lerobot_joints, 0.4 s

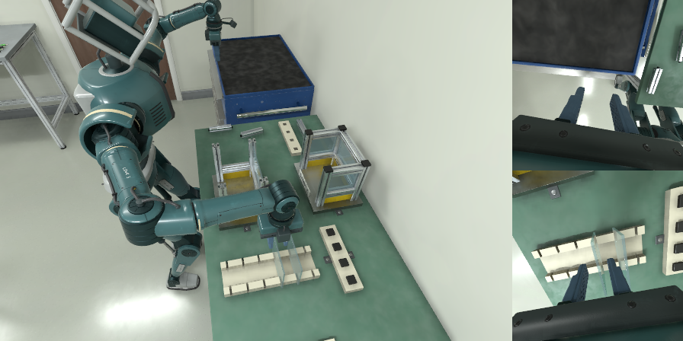R joints 101 68 -107 83 -85 84 -82, 478 -452 132, 0 0 -100, 99 12 0, 32. L joints 85 95 -62 113 99 -111 18, 312 467 261, 1 2 -100, -2 -100 -2, 43. Torso joints 434. Base. Camera 382 -852 857, 6 69 -73, 100 -8 0
{"right_j1.pos": 101.3, "right_j2.pos": 67.6, "right_j3.pos": -107.0, "right_j4.pos": 83.4, "right_j5.pos": -85.1, "right_j6.pos": 84.1, "right_j7.pos": -81.8, "right_grip.pos": 29, "left_j1.pos": 84.5, "left_j2.pos": 95.0, "left_j3.pos": -61.7, "left_j4.pos": 112.8, "left_j5.pos": 98.7, "left_j6.pos": -110.7, "left_j7.pos": 18.4, "left_grip.pos": 39, "t1.pos": 433.7, "forward.pos": 0.0, "left.pos": 0.0, "turn_left.pos": 0.0}

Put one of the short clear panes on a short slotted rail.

{"right_j1.pos": 99.4, "right_j2.pos": 67.0, "right_j3.pos": -111.2, "right_j4.pos": 83.1, "right_j5.pos": -85.0, "right_j6.pos": 78.1, "right_j7.pos": -81.7, "right_grip.pos": 39, "left_j1.pos": 84.6, "left_j2.pos": 94.9, "left_j3.pos": -61.6, "left_j4.pos": 112.6, "left_j5.pos": 98.7, "left_j6.pos": -111.0, "left_j7.pos": 18.4, "left_grip.pos": 39, "t1.pos": 432.4, "forward.pos": 0.0, "left.pos": 0.0, "turn_left.pos": 0.0}
